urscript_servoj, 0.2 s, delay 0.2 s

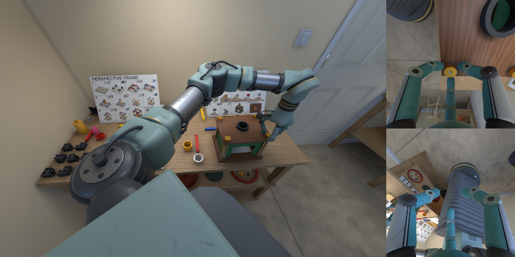R joints 4 124 -8 108 -68 89 -19, 336 -428 322, 0 29 -96, -100 0 0, 49, tips 0 -33 147, 28 16 147, -28 16 146. L joints 95 24 -94 76 -119 107 103, 586 139 178, 0 0 -100, 7 100 0, 33, tips 0 25 146, 21 -12 147, -22 -12 147. Torso joints 329. Base. Head 50 45. Camera 78 61 606, 45 54 -71, 77 -64 0
servoj([0.0693, 2.1585, -0.1349, 1.8859, -1.1784, 1.5557, -0.3348]) # right
rq_move(167) # right
set_thumb([0.000, -0.033, 0.147]) # right
set_index([0.028, 0.016, 0.147]) # right
set_middle([-0.028, 0.016, 0.146]) # right
servoj([1.6560, 0.4213, -1.6479, 1.3184, -2.0836, 1.8744, 1.8007]) # left
rq_move(196) # left
set_thumb([0.000, 0.025, 0.146]) # left
set_index([0.021, -0.012, 0.147]) # left
set_middle([-0.022, -0.012, 0.147]) # left
set_torso([0.329])
set_base([0.000, 0.000, 0.0000])
set_head([0.8715, 0.7842])

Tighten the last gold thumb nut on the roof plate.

rq_move(166) # right
set_thumb([0.000, -0.032, 0.147]) # right
servoj([1.6034, 0.4212, -1.5487, 1.3211, -2.1979, 1.9651, 2.6483]) # left
rq_move(213) # left
set_thumb([0.000, 0.021, 0.146]) # left
set_index([0.016, -0.009, 0.146]) # left
set_middle([-0.017, -0.010, 0.146]) # left
set_base([0.000, 0.000, -0.0003])
